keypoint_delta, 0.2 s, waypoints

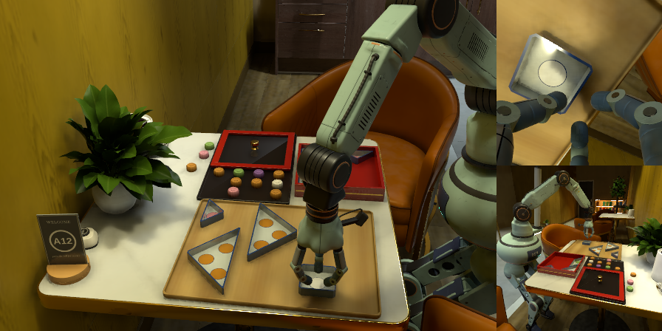R 125 720 792, 0 100 0, -15 0 -99, 28, tips 0 -22 147, 19 11 147, -19 11 147. Base. Camera 1538, -1 50 86, 100 2 0

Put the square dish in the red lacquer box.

R499519499501501505500501496t500500500i500500500m500500500 B500500500
